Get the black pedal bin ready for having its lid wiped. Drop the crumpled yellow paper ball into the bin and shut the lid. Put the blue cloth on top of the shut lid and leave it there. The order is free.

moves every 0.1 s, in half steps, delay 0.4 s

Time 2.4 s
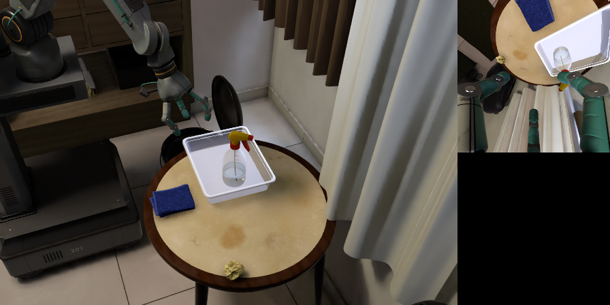C544 R477710496538591481564490577089t500448647i545526647m455526646e402601541

R537494383495530476500
R535494382495530476500
R536494385495530476500
R538494393494526478500
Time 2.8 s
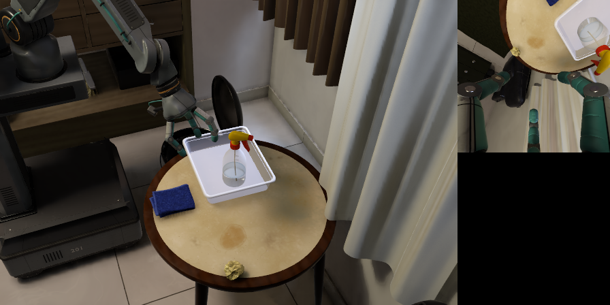C544 R484710475544585471575482563089t500448647i545526647m455526646e405608532

R538496406493524480500
R533496427496518484500
R526496446496514486500
R515494465496510491500
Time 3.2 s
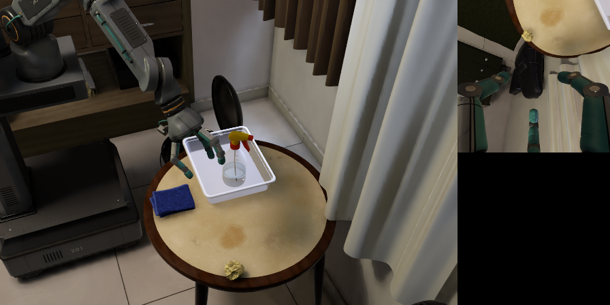C544 R490709453549578461583472549089t500448647i545526647m455526646e408617523

R507496483
R502496497499502497500
R500498500
hold
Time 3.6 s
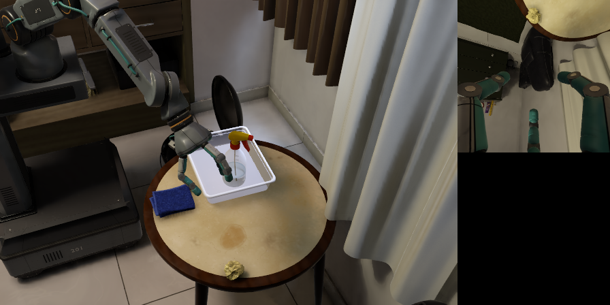C544 R496709440551572454585466541089t500448647i545526647m455526646e411627517

hold
hold
hold
hold
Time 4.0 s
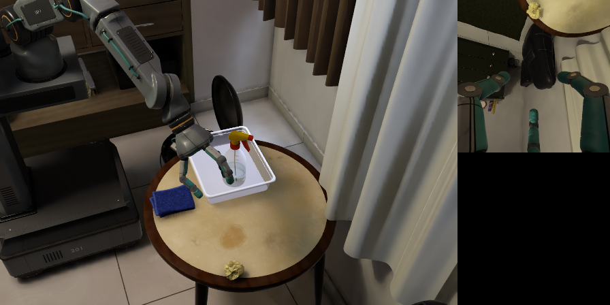C544 R496708439552571453585464540089t500448647i545526647m455526646e412628516

R500496504
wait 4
R499500502
R499506502e500510500
R499518502e500520500
R500530500e500532500
R500538500e500540500
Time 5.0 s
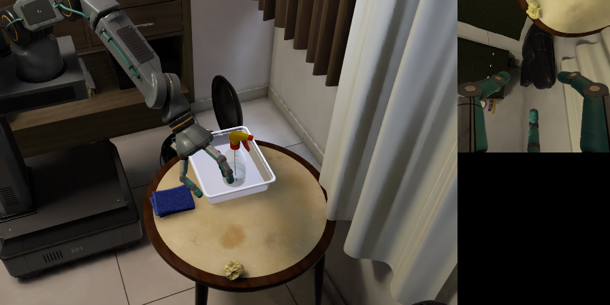C544 R497708439552571453585464540089t500448647i545526647m455526646e412628517

R500550500e501548498
R499554502e501550498
R499550502e500548500
R499546502e500548500
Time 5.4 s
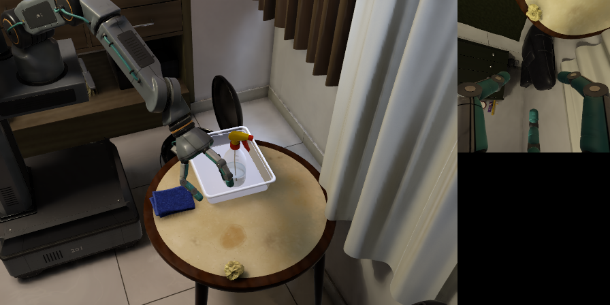C544 R497712439552571453585464540089t500448647i545526647m455526646e412631517

R499544502e500548500
R499546502e500548500
R499544502e500548500
R500546500e500550500
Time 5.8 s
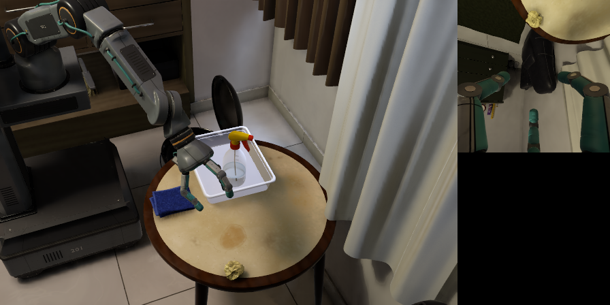C544 R497722439552571453585464540089t500448647i545526647m455526646e412640516

R500550500e500552500
R500548500e500550500
R499546502e500548500
R499542502e499546502
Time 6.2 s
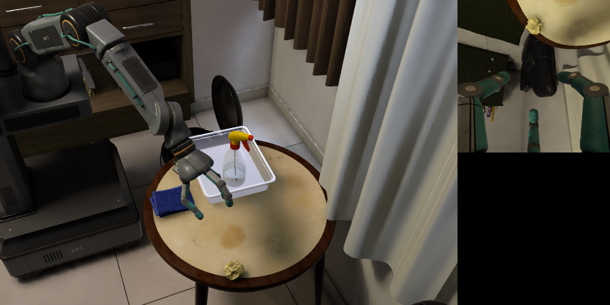C544 R496730439552571453585464540089t500448647i545526647m455526646e412648516

R499546502e500548500
R499546502e500548500
R499546502e500548500
R499546502e500550500
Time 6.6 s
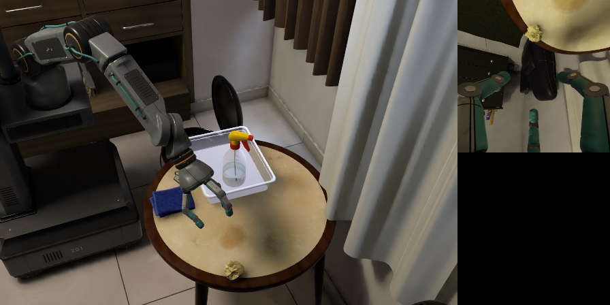C544 R497739439552571453585464540089t500448647i545526647m455526646e412657516

R500548500e500552500
R500548500e500552500
R498550499e500552500
R497550501e500550500
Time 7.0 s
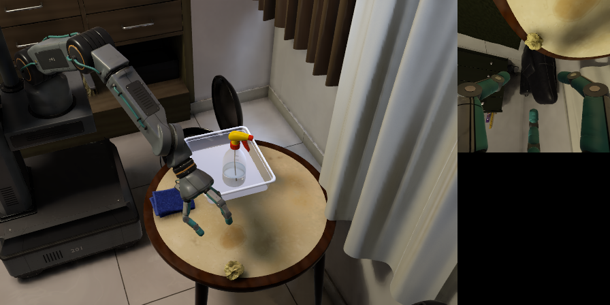C544 R496748439552571453585464540089t500448647i545526647m455526646e412666516

R499548502e500550500
R499548502e500550500
R499546502e500550500
R500544500e499548502
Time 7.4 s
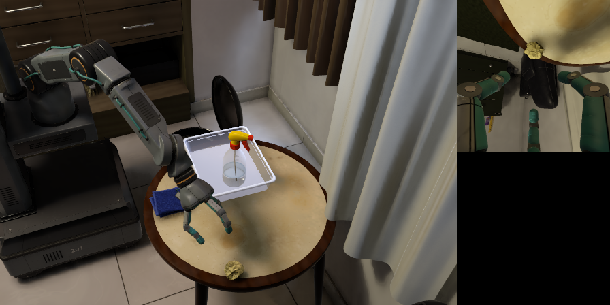C544 R496757439552571453585464540089t500448647i545526647m455526646e412675516

R500536500e499544502
R500526500e499536502
R499514502e499522502
R499506502
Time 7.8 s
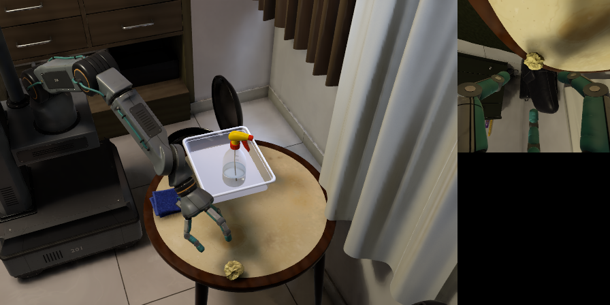C544 R496766439552571453585464540089t500448647i545526647m455526646e412684516

hold
hold
R503504499
R507510495
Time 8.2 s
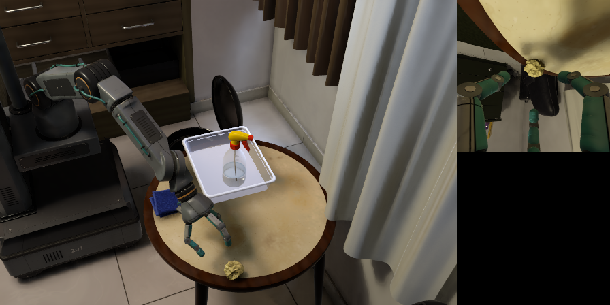C544 R496770439552571452585464540089t500448647i545526647m455526646e412690517

R514516492
R517522487
R522528482
R525534477
R530534476
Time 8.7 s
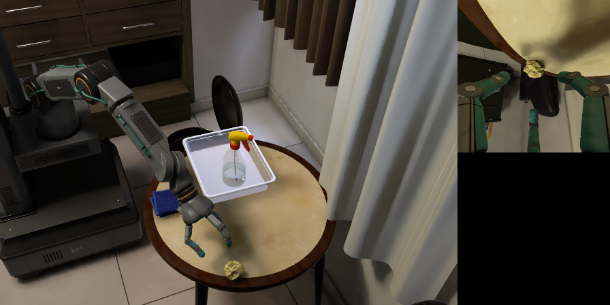C544 R497771439552571453585464540089t500448647i545526647m455526646e412692516

R532536477
R532536477
R532534477
R526530478
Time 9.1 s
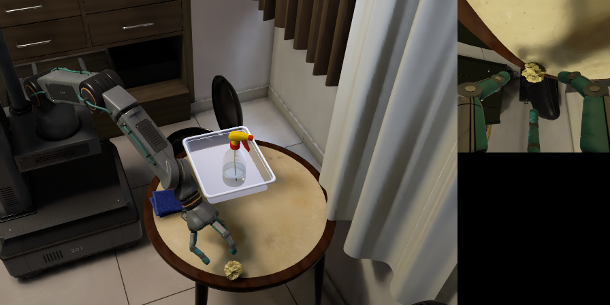C544 R501776436552571453585465539089t500448647i545526647m455526646e415699514

R522526482
R515520486
R511514488
R506508494
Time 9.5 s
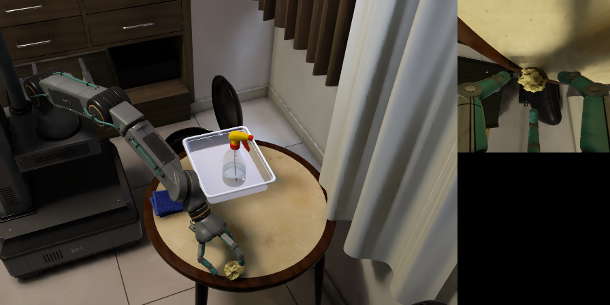C544 R506783431552571453585465539089t500448647i545526647m455526646e419712511

hold
hold
Rt500505500i496497500m504497500
hold
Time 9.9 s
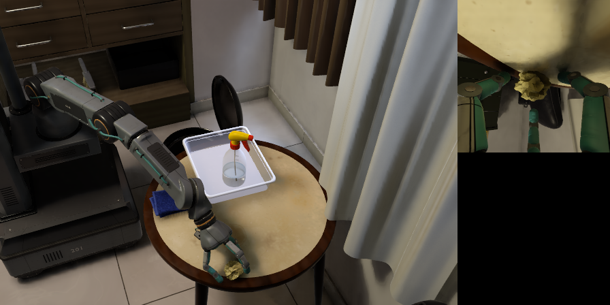C544 R509786428552571452585465540088t500448646i545526647m455526646e420722509

Rt500505500i496497500m505498500
Rt500505500i496497500m505498500
Rt500505500i496497500m504498500
Rt500505500i496497500m504497500
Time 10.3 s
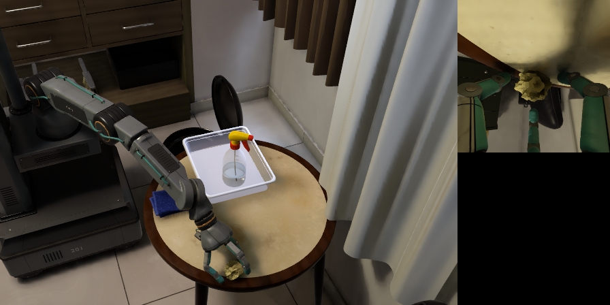C544 R510787428552571452585465540084t500450646i543526646m457525646e420723509

Rt500504500i496497500m504497500
Rt500504500i496497500m504498500
Rt500504500i496497500m504498500
Rt500504500i496497500m504498500
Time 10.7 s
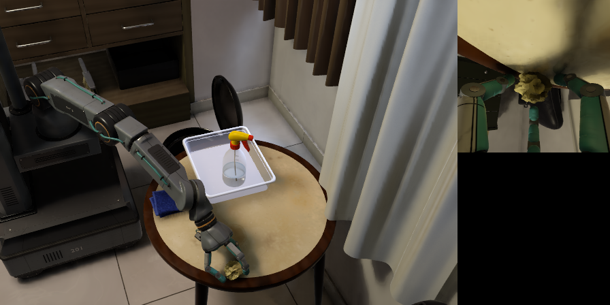C544 R510787428552571452585465540072t500457646i538523646m462522646e421723509

Rt500504500i496498500m504498500
Rt500504500i496498500m504498500
Rt500504500i496498500m504498500
Rt500504500i496498500m504497500
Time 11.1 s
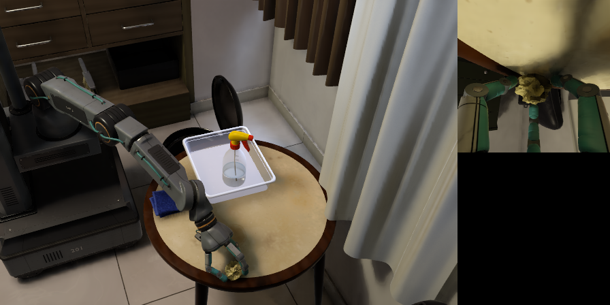C544 R510787428552571452585465540063t500461646i534520646m466520647e421724509

Rt500504500i496498500m504497500
Rt500504500i496498500m504498500
Rt500504500i496497500m501499500
Rt500502500i496497499m504498499
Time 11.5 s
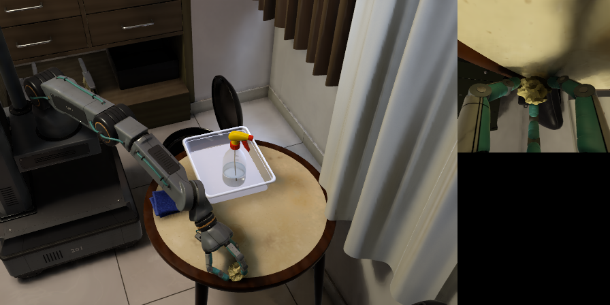C544 R510788428552571453585464540052t500467646i529517646m471517647e421724509

Rt500505498i491495496m509495496
Rt500509497i488493495m514492495
hold
Rm512494496
hold
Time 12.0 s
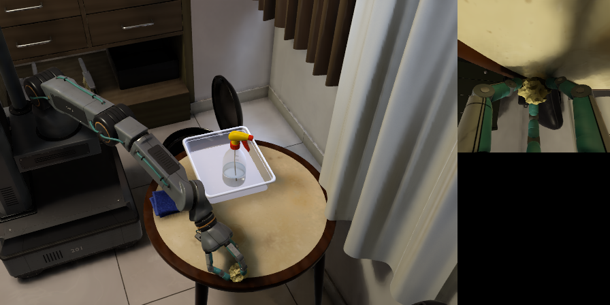C544 R510788428552571453585464540046t500470647i527516647m473516647e421724509

hold
hold
R500498500
hold
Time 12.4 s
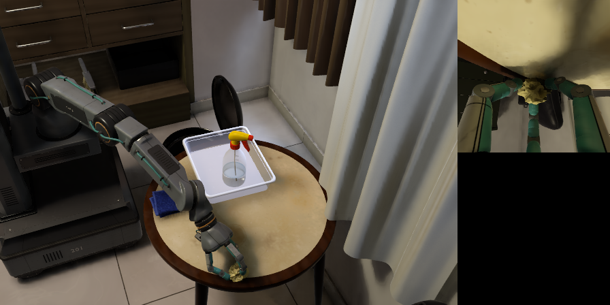C544 R510788428552571453585464540043t500470646i525514646m475514646e421724509

R500500500
hold
R500500500
R501500498t500508497m509494496
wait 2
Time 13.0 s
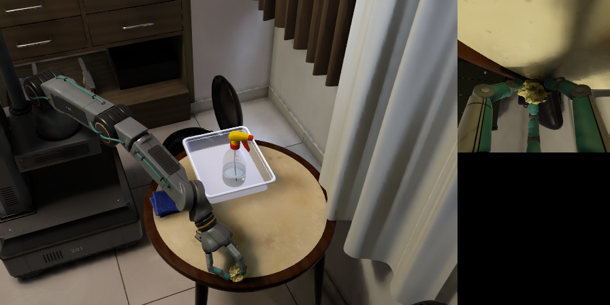C544 R510788428552571453585464540041t500471646i525514646m476514646e421724509

hold
hold
R499498502
hold
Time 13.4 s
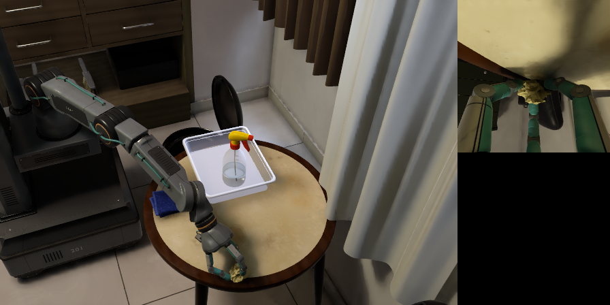C544 R510788427552571453585464540041t500471646i524514646m476514646e421725509

hold
Ri492494497
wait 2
R493486505
R486472508
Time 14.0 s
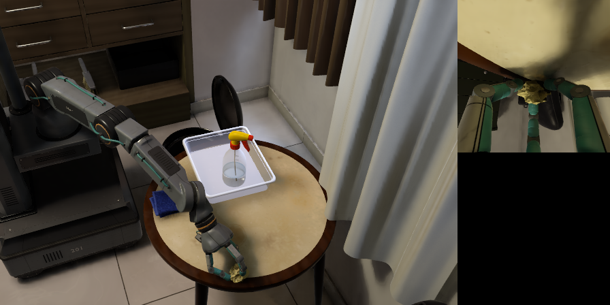C544 R510788427552571453585464540040t500472646i524514645m476513645e421725509

R477452519i492498498m509494497
R470440529501500503500
R456432549504498505500
R443432567505498507500
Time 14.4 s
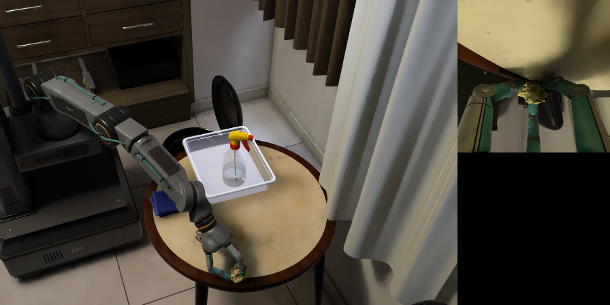C544 R510788428552571453585464540039t500472645i524512645m476513645e421724509

R434434582507498508500
R432440590508498509500
R432448595510496510500
R434456598510494510500
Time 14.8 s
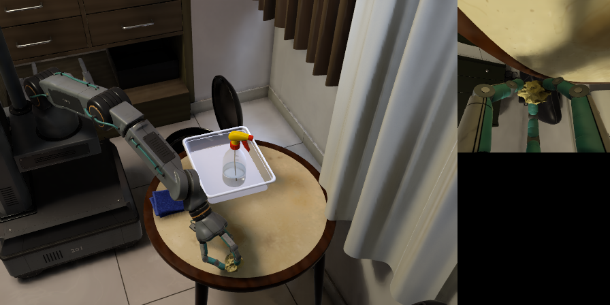C544 R505779432552572453585465540039t500472645i523512645m475513646e417707512

R435460601510494510500
R434462603511492513500
R435468606511492513500
R437472609511492513500
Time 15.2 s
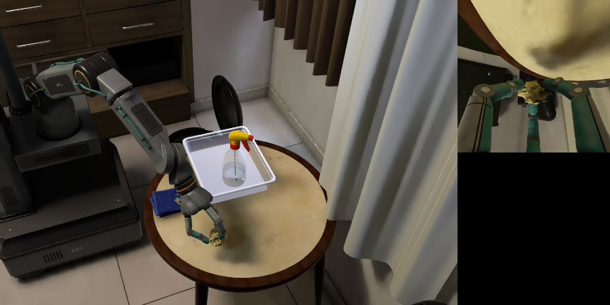C544 R493769447549576457586467540038t500473645i523512645m475513646e410684521

R444478611509490512500
R448484611509490512500
R454492612509490512500
R458496614507488511500
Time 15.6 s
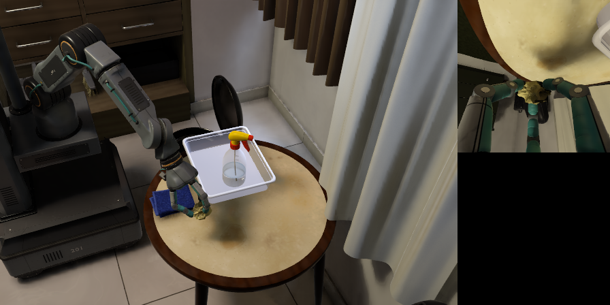C544 R482762465545581463586471541038t500473645i523512645m475513646e402669531

R460500618507486511500i492498497
R461500620507484511500
R469500623507482511500
R475500624505478512500
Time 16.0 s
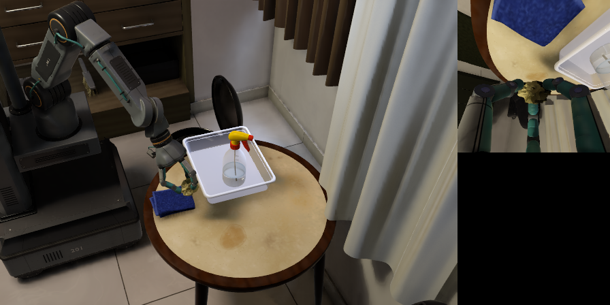C544 R472759485542586470586474545038t500473645i523512645m475513646e394659541

R480502627505476512500
R483504631506476510500
R485506627506474510500
R487504624506474510500
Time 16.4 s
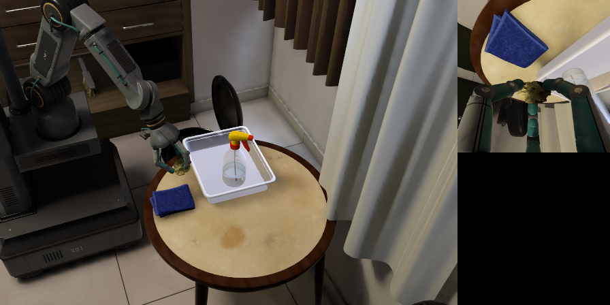C544 R465760506539589477583477552038t500473645i522513645m475513646e389653551

R489506620506472510500
R489508620506472510500i494498498
R490510621506470510500
R494512623503470511500
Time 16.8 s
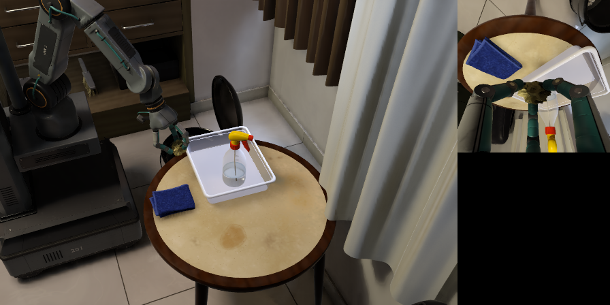C544 R462760529536592484576481563038t500473645i522513645m475513646e385649560

R499516626503468511500
R502522626503468511500
R505528623502468508500m511494496
R507538620502468508500
